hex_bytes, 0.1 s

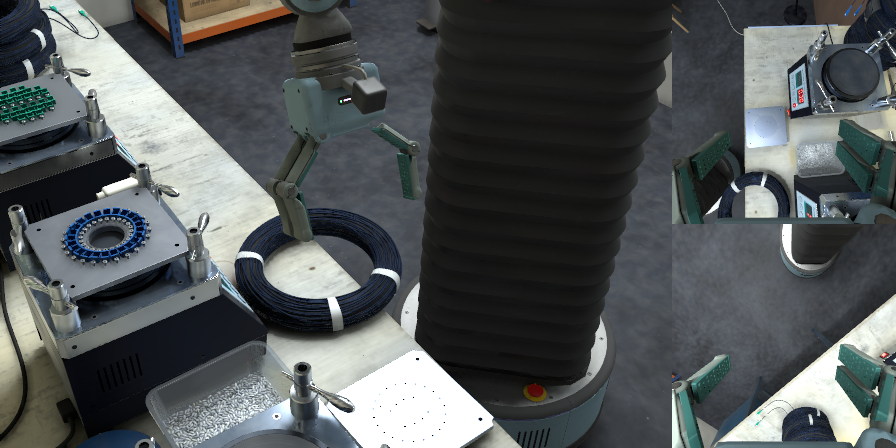R -140 476 1627, 0 100 0, -20 0 -98, 120. L 15 514 645, 19 91 -38, -87 -3 -50, 120. Camera 852, -1 63 78, 100 1 0

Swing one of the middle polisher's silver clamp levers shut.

80080080080080080000070392E7C268A8B6AA0000
